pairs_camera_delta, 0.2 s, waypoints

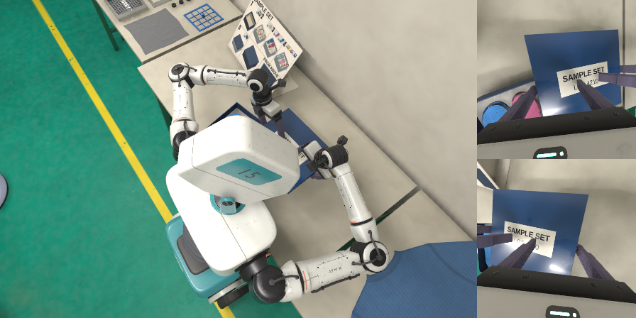R 257 18 1154, -13 10 99, 60 80 -1, 106. L 140 -117 1214, 28 58 76, 56 55 -63, 105. Base. Camera 1214, 1 -43 -90

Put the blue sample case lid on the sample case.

R: position x=-16 y=-11 z=+2 rotation rx=+3.0 ry=-2.3 rz=+0.0 grip=-6 | L: position x=+1 y=+8 z=-6 rotation rx=-2.3 ry=+2.0 rz=-0.5 grip=-6 | base forward=+0 left=+0 turn_left=+0.0
